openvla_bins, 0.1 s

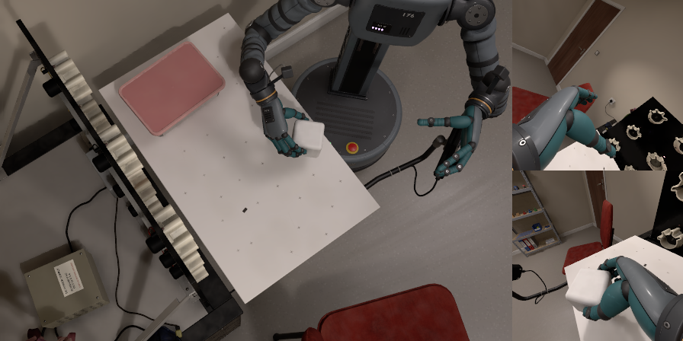R 122 -92 1564, 71 31 64, -14 94 -30, 73, tips 15 4 125, 21 91 126, 4 92 125, -12 91 121, -27 88 110. L 389 -55 1320, -96 28 -1, -27 -90 34, 96, tips 15 12 123, 21 -106 124, 4 -106 125, -13 -107 122, -28 -104 102. Camera 1582, 3 -30 -95

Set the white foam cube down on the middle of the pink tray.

119 122 123 128 130 134 153 128 128 128 128 128 128 128 128 128 128 128 128 128 128 128 128 128 128 128 128 128 255 128 128 128 128 128 128 128 128 128 128 128 128 128 128 128
